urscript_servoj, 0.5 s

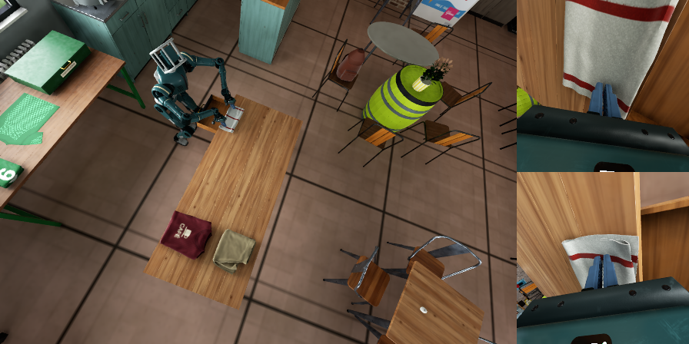R joints 90 26 -108 89 -121 60 -14, 588 -103 801, 50 0 -86, -86 0 -50, 5. L joints 86 32 -102 91 57 -63 -19, 588 138 802, 50 0 -87, -87 0 -50, 4. Torso joints 307. Base. Camera 1063 -1213 2724, 1 37 -93, 93 35 15
servoj([1.5694, 0.4566, -1.8922, 1.5581, -2.1081, 1.0553, -0.2439]) # right
rq_move(244) # right
servoj([1.4979, 0.5648, -1.7872, 1.5937, 0.9937, -1.0929, -0.3359]) # left
rq_move(245) # left
set_torso([0.307])
set_base([0.000, 0.000, 0.0000])

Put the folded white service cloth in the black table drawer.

servoj([1.5600, 0.4532, -1.8950, 1.5496, -2.1143, 1.0482, -0.2429]) # right
rq_move(238) # right
servoj([1.4883, 0.5612, -1.7900, 1.5850, 0.9862, -1.0853, -0.3356]) # left
rq_move(238) # left
